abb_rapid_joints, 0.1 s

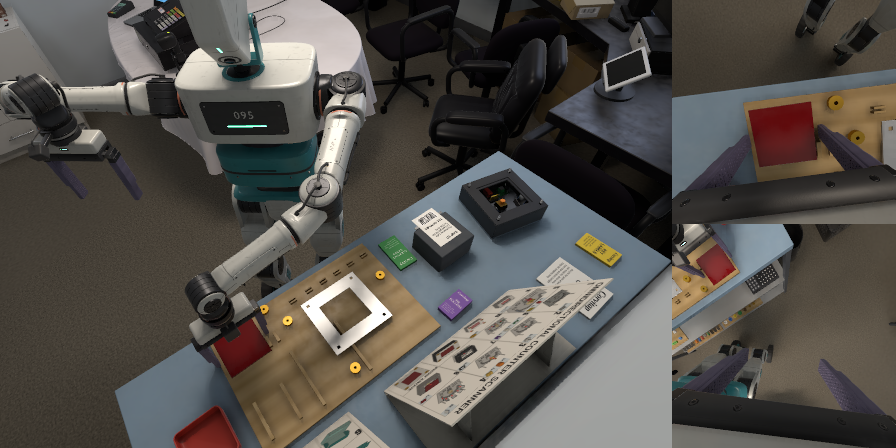R joints 124 68 -89 119 -62 112 -124, 330 -304 306, 0 0 -100, -1 -100 0, 128. L joints 81 -3 -92 44 -95 82 89, 567 -6 22, 0 0 -100, -66 75 0, 122. Torso joints 397. Base. Camera 905 325 930, -62 -11 -78, -8 99 -7
T_ROB_R: MoveAbsJ [123.9,68.3,-89.1,118.9,-62.2,111.6,-123.5], vmax, fine, tool0;
T_ROB_R: g_MoveTo 128.0;
T_ROB_L: MoveAbsJ [81.0,-3.4,-92.5,44.4,-94.9,82.2,89.3], vmax, fine, tool0;
T_ROB_L: g_MoveTo 122.5;
Set_torso [397.5];
Set_base [0.0,0.0,0.0];

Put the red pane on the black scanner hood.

T_ROB_L: MoveAbsJ [81.0,-3.3,-92.5,44.5,-94.9,82.2,89.4], vmax, fine, tool0;
T_ROB_L: g_MoveTo 97.5;
